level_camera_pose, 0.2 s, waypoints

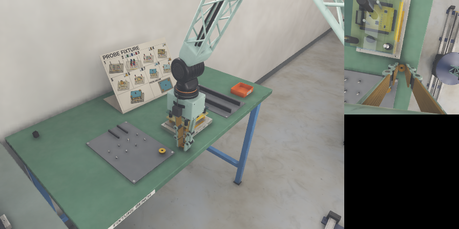R 54 683 771, 0 100 1, 77 1 -64, 25. Base. Camera 710, 1 57 82, 100 -1 0
R514671443500600501577501436025 B500500500

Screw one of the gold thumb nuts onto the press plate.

R514669443500600501577501436013
